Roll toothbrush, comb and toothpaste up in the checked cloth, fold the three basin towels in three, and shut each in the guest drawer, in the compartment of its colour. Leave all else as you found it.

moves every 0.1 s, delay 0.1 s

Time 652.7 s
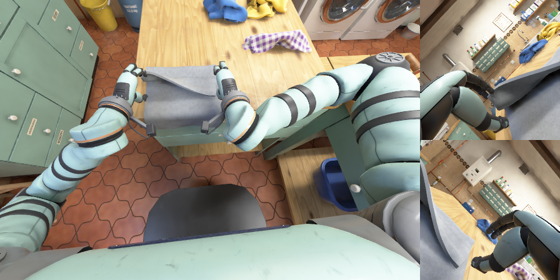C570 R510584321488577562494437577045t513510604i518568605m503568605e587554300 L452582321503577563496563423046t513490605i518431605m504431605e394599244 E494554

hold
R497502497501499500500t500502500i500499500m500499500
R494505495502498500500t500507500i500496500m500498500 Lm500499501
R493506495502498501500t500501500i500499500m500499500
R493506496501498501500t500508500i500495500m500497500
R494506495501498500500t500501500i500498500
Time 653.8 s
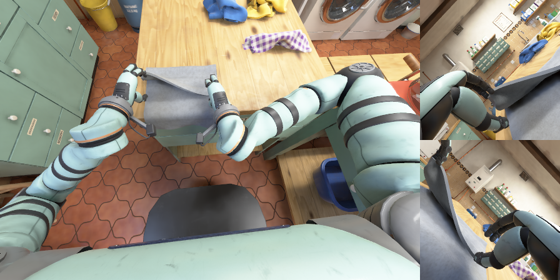C570 R504591317483574565490433574030t513519604i517561605m503562605e582560301 L452582321503577563496563423046t513490605i518432605m504431606e394599244 E494554

R500505500t500499500i501500500m500498500 Li500499500
R500505500
R500505500i500502501
R500504501
R499501502t500498500
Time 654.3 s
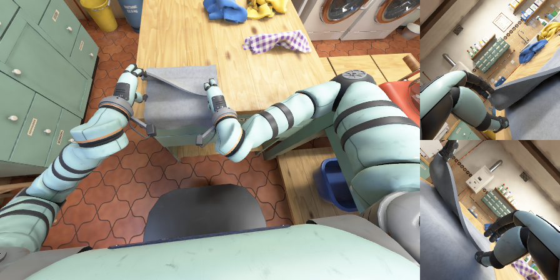C570 R503594318483574565490433573028t513520604i518561605m503561605e582564300 L452582322503577563496563423046t513490605i518432605m504431605e394599244 E494554

R499500503
R499500504t500496501 L500499500
R500500504t500495501
R500501504
R500501505t499494501
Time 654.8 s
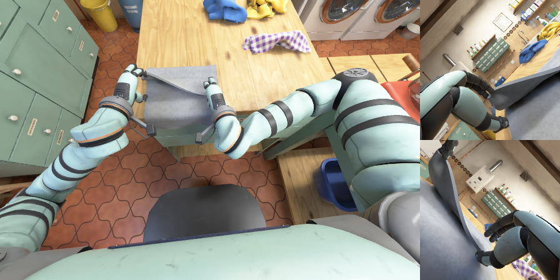C570 R503595320483574565490433573027t513521604i518561606m503561605e582563300 L452582322503577563496563423046t513490605i518431605m504431605e394599244 E494554

R500500505t499493501
R500500505
R500500503t499492501
hold
Rt500492501
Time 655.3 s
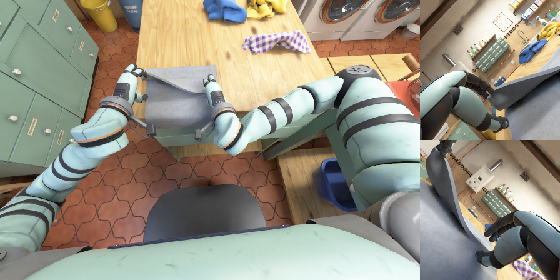C570 R503595322483574565490433573028t513520604i518561606m503561605e582561301 L452582322503577563496563423046t513490605i518431605m504431605e394599244 E494554

Rt500492501
Rt500491501
hold
Rt500498501i500498500 L501498500t500497500i499503500m500504500
Rt500505499i500495499m500498499 L501498501t500496500m500501500
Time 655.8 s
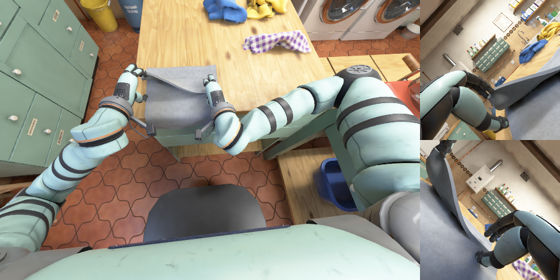C570 R503594322483574565490433573028t513520604i518561606m503561605e582561301 L452582322503577563496563423046t513490605i518431605m504431605e394599244 E494554

R501500499t500502500i500496500m500496500 L501498502t500499500i500502500m500501500
Rt500502500i500497500m500498500 L501498503t500495500i500505500m500505500
R500498499t500499500 L501497502i500505500m500505500
R500497499m500499500 L501497501i500505500
Rt500503500i500497499 L500497501t500495500i500505500m500505500
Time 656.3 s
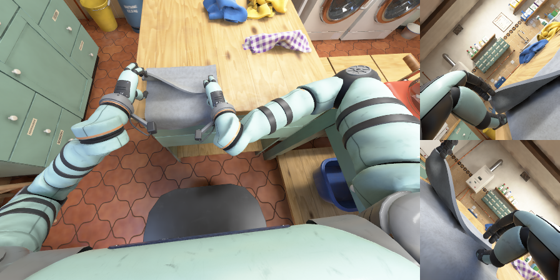C570 R503595322483574565490433573021t513523604i518556605m503558605e582561300 L452581323503577563496563423035t513484605i518438605m503436605e394599245 E494554

R500497499t500499501i500498500 L501497502t500495500i500505500m500505500
Rt500503501i500495500m500495500 L501497502t500491500i500506500m500509500
Rt500503500 L501497502t500495500i500506500m500505500
Rt500505500i500495500 L501498502t500495500i500506500m500505500
R501498499t500506500i500495500m500495500 L501498502t500495500i500506500m500505500
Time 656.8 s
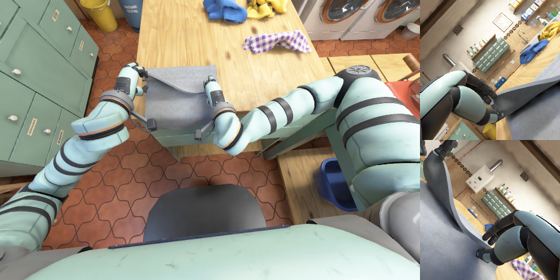C570 R503594322483574565490433573015t513525605i518552605m503553605e582561300 L452581325503577563496563423019t513477605i518446606m503445605e395598246 E494554

Rm500495500e500495502 L501498502t500494500i500506500m500505500
Rt500502500i500499500m500498500 Lt500494500m500505500
Rt500507498i500495498m500498499 L500498499t500497499i500502499m500501500
Rt501512496i500491497m500497499 Lt500493497i500505498m500502499
Rt501515494i499489496m500495498 Lt500495500i500505500m500504500
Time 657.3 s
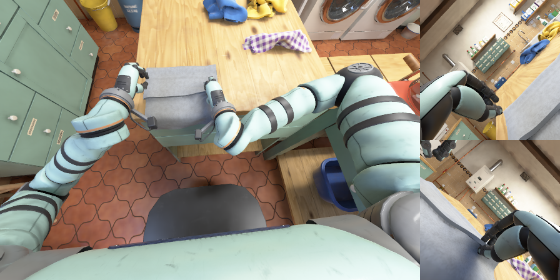C570 R503594322483574565490433573004t513531604i518547605m503549605e582560301 L452580325503577563496563423006t513470605i518452605m503450605e395598247 E494554

Lt500497500i500503500m500505500
Li500503501
Lt500497500i500503500m500505500
Lt500498499i500502499m500500499
Lt500492497i499506497m500502499
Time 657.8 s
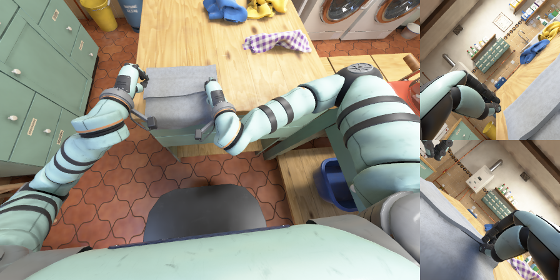C570 R503594322483574565490433573001t513533603i517546605m503547604e582560301 L452580325503577563496563423000t513466604i518456606m503456605e395598247 E494554

Lt501486495i499510496m500504498
Lt502484494i499510496
hold
Lt503485495m501504499
hold
Lt503488496i498506498m500503499
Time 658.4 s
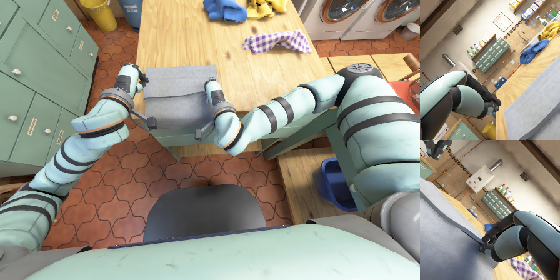C570 R503594322483574565490433573001t513533603i517546605m503547604e582560301 L452580325503577563496563423000t511463604i518461605m504458605e395598247 E494554

R501498499 Lt503492498i499503499
R501494501499500500500 Lt502494498i499502499m500502499
R500490503498501500500 Lt503491497i499506498m500503499
R500488504497501499500 Lt502493498i499505498
R500487505497501499500 Lt502492497
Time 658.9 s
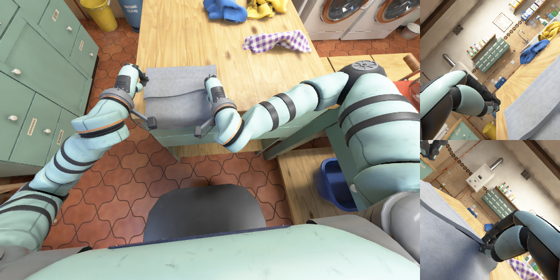C570 R503591323483575564490434575001t513533603i517546605m503547604e582559301 L452580325503577563496563423000t511463604i518459605m503458605e395598247 E494554

R501486505498501500500 Lt502493498
R501487505498501500500e500487502 Lt502491497i499506498
R500488505497501499500 Lt502490496i499507497
R500488505497501499500 Lt502491497i499506498
R500491502499501500500 Lt502493498i500506498m501502499
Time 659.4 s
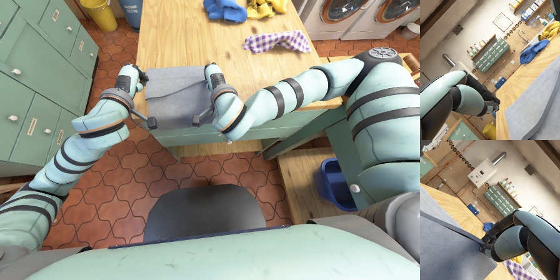C570 R503585326486579560491439579000t513533603i517546605m503547604e582553302 L452580325503577563496563423000t511463604i517458606m503458605e395598247 E494554

Lt503491497i500507497m501503498
Lt502494498i500505498m501502499
Lm500502499
Lt502490496i499507497m500503498
hold
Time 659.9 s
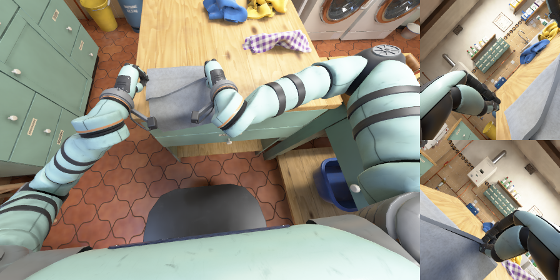C570 R503584327486579559491439579000t513533603i517546605m503547604e582552302 L452580325503577563496563423000t511463604i518458605m504458605e395598247 E494554

Lt502489496m500504498
Lt503488495i498509496
hold
Lt503489496i499508497
Li499508497
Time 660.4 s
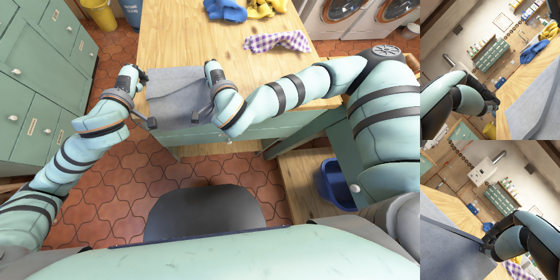C570 R503584327486579559491439579000t513533603i517546605m503547604e582552302 L452580325503577563496563423000t511461604i517458605m503458605e395598247 E494554

hold
Lt503492497i499507497m501503498
Lt503493498i500506498m501503499
Lt503493497
Lt503491496i499507497m500504498
Lt502496499i499504499m500502499
Lt502494498i499505498m500503499
Lt503489496i498508497m501504498
Lt502492497i499506497m501503498
hold
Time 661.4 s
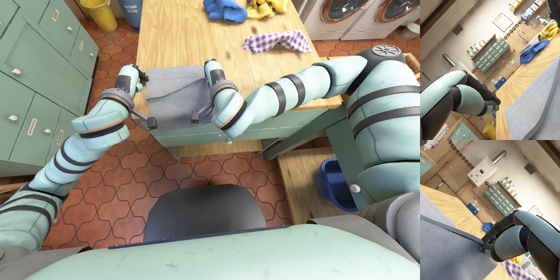C570 R503584327486579559491439579000t513533603i517546605m503547604e582552302 L452580325503577563496563423000t511462604i518458606m503458605e395598247 E494554

Lt502495499i500504499m500502499
Lt503493498i499504499m500503499
Lt502495498i499502499m500502499
Lt502495498m500502499
Lt502493497i500505498m500503498
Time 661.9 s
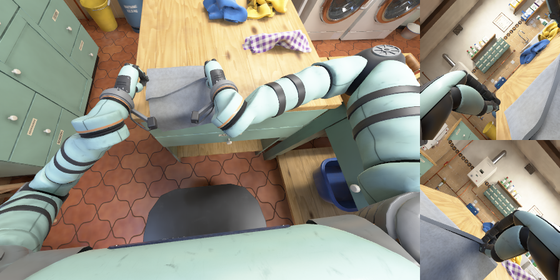C570 R503584327486579559491439579000t513533603i517546605m503547604e582552302 L452580325503577563496563423000t511463604i518458605m504457605e395598247 E494554

Lt503488496i499508497m500505498
Lt503487495i499509496
hold
Lt503493498i499506498m500503499
Lt503493497m501504498
Lt503493498
Lt503497499i500504499m501502499
Lt503495499i500504499
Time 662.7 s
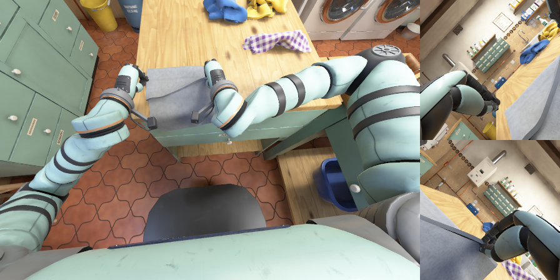C570 R503584327486579559491439579000t513533603i517546605m503547604e582552302 L452580325503577563496563423000t511462604i517458605m504457606e395598247 E494554

R500500498t502514495i500490496 Lt503496499
R501503496t502515494i500489495m501496498
R502506494 Lt502494498m500503498
R501507493t502516493i499488495 Li499505498
R501508493 Lt502493497
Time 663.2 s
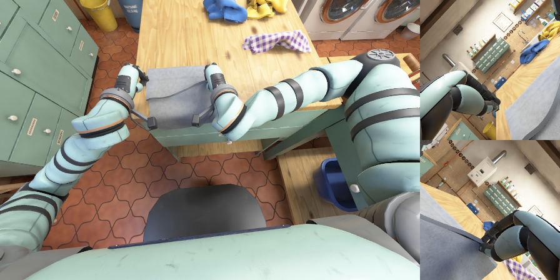C570 R503586325486579559491439579000t514534603i518546605m504547604e582554302 L452580325503577563496563423000t511462604i518458606m504458606e395598247 E494554

R502509493e499506499 Lt503492497i499506497
R502510492e499506499 Lt503489496i499508497m500504498
R501509493e498507499 Lt503486495i499510496m500505497
R500508494t502515493 Lt503486494
Rt501510496i500493497m500498499 Lt503493497i500506497m501502498
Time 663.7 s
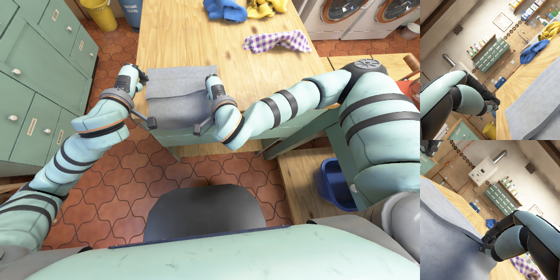C570 R504592322486579559491439579000t513534603i517546605m504547604e582558301 L452580325503577563496563423000t510461604i517458605m503457605e395598247 E494554

Rt500501499i500499499m499501500 Lt503504500i500497500m500497500
Rt500496501i501504500m499502501 Lt503510501i501492500m500494500
Rt500495501m499502501 Lt502510501m500494500
Rt500496501i501503500m500502501
Li500497500
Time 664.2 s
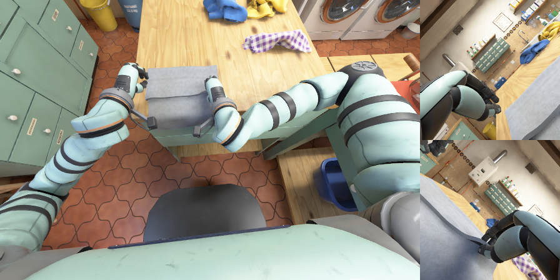C570 R503593321486579559491439579006t513530604i518549605m503549605e582559301 L452580325503577563496563423004t512469604i518452605m503451605e395598247 E494554

Rt500499500
Rt500496500i500504500m500504500 Lt500503500i500497500m500497500
Lt500504500i500496500m500496500
hold
hold
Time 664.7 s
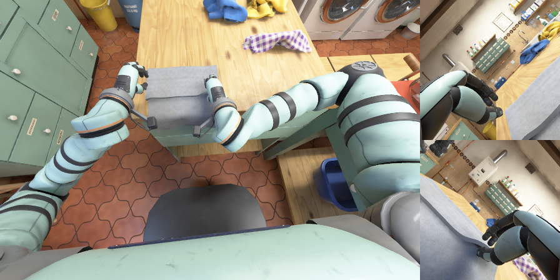C570 R503593321486579559491439579014t513526604i518553605m503553605e582559301 L452580325503577563496563423013t512473604i518448605m503448605e395598247 E494554

Rt500497500i500503500m500503500 Lt500503500i500497500m500498500
Rt500496500i500504500m500504500 Lt500504500i500495500m500496500
Li500496500
hold
hold
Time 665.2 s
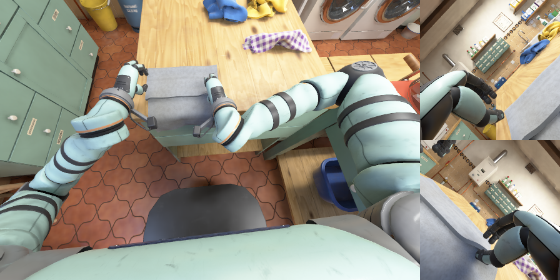C570 R503593321486579559491439579023t513522604i518557605m503557605e582559301 L452580325503577563496563423022t512478604i518443605m503443605e395598247 E494554

hold
Rt500496500i499503500m500503500 L500498499t501503500i500497500m500497500
Ri499504500m500504500 L500498498t501505500i500496500m500496500
Rt500496500 L500498498
Lt500503500
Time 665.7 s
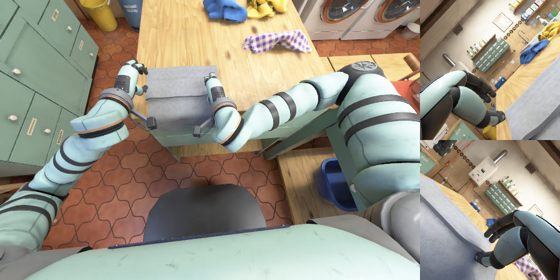C570 R503593321486579559491439579029t513519604i517560605m503560605e582559301 L452580325503577563496563423028t513481604i518440605m503440605e395598247 E494554

Rt500497500i500503500m500503500 Lt500503500i500498500m500497500
Rt500495500i500504500m500505500 Lt500505500i500496500m500495500
Rt500496500m500504500 L500498500t500504500m500496500
hold
hold
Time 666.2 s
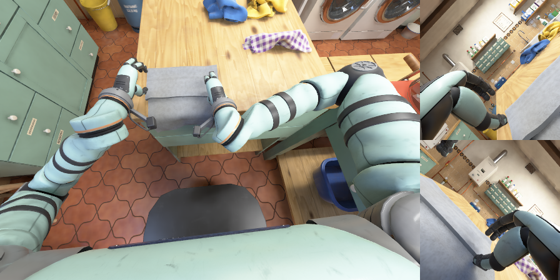C570 R503593321486579559491439579038t512514604i517565605m503565605e582559301 L452580325503577563496563423038t513486604i518435605m503435605e395598247 E494554

hold
R501497498t500498500i500502500m500502500 Lt500502500i500498500m500498500
R502491498 L501497498
R503484497501499500500t500497500i500503500m500503500 L501496497t500503500i500497500m500498500
R504482497502498500500t500497500i500503500 L501496497i500497500m500498500
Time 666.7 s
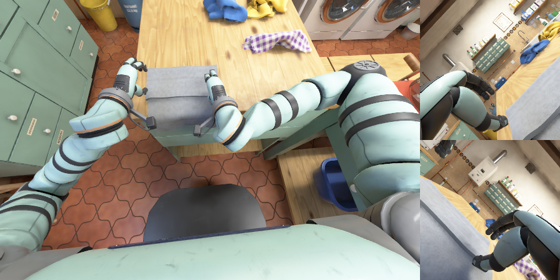C570 R504590321486579559491439579042t512512604i517567605m503567605e582559301 L452580325503577563496563423042t513488604i518433605m503433605e395598247 E494554

R503482498502498500500t500497500m500502500e505486501 L501496497t500503500m500498500
R502482498t501497500i500503500m500502500e504486501 L501495497t500503500i500497500m500497500
R502485497501499501500e503490501
R501491497e502494501 L500497499
R501496499501500500500t500499500e501498500
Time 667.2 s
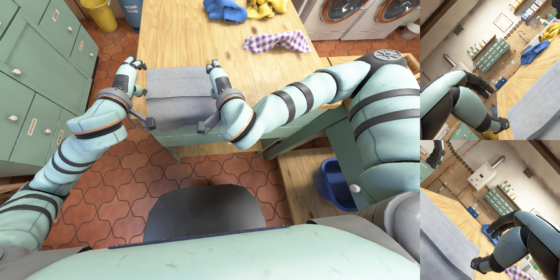C570 R505582320483577561489437577049t513509604i517570605m503570605e585553301 L452578324503577563496563423049t513492604i518430605m503430605e396598248 E494554

hold
hold
B499500500
B489501500
B474502500
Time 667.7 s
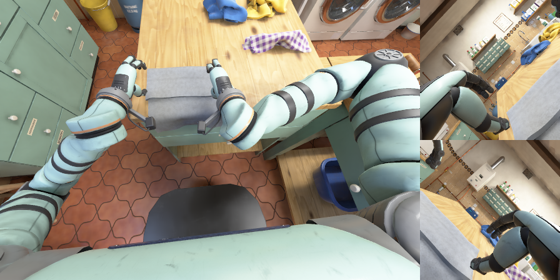C570 R505582320484577561489437577049t513508604i517571605m503570605e585553301 L452579324503577563496563423049t512492604i518429605m503430605e395598248 E494554

B463503501
B460504501
B465504500
B479502500
hold
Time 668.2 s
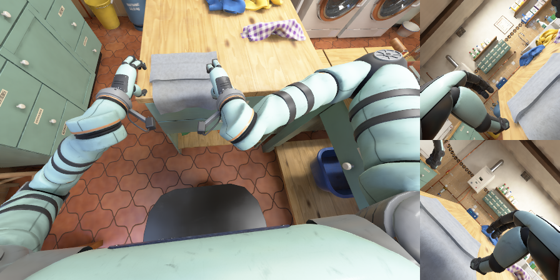C569 R505581321484577562489436576049t513508604i517571605m503570605e585554305 L452578325503577564496564423049t512492604i518429605m503430605e396599252 E494554

hold
L501500502499500501500
hold
hold
hold
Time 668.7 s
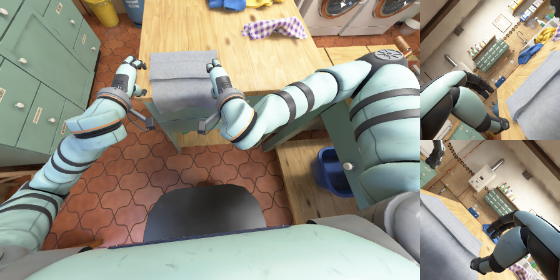C570 R505582320484577561489437577049t513508604i517571605m503570605e585553301 L452578324503578563495563422049t512492604i518429605m503430605e396598248 E494554

hold
hold
hold
hold
R500500505495501499500t500501500i500498500m500498500 L503501503494499500500t500495500i500505500m500505500
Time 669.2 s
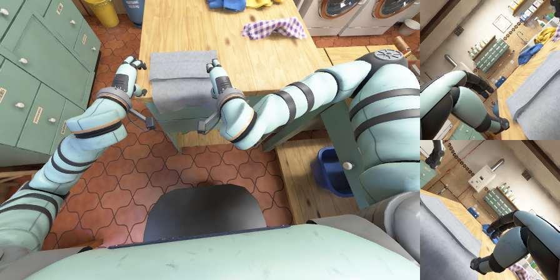C570 R505582320484577561489437577049t513508604i517571605m503570605e585553301 L452578324502578563495563422049t512492604i518429605m503430605e396598248 E494554

R500502512489501497500t500506500i500496500 L505504508488498500500i499504500m500502500
R501503513487501497500t500503500i500497500 L507504510486499500500t500497500i500502500m500502500
R501502513486501497500t500508500i500493500m500493500 L507503509486499500500t500494500i500505500m500505500
R500502513486501497500t500511500i500489500m500488500e500483501 L506503508486498500500t500489500i500511500m500511500
R498501512487501498500t500511500i500488500m500488500 L506504508486498501500t500489500i500512500m500512500
